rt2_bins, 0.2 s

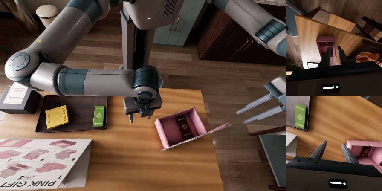R 555 -286 923, 9 -1 -100, 18 98 1, 66. L 730 77 1033, 4 -42 -90, 100 8 0, 30. Base. Camera 683 -393 1482, -36 26 -90, 40 91 11

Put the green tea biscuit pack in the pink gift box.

0 113 104 125 128 130 122 123 128 128 128 128 128 128 195 128 128 128
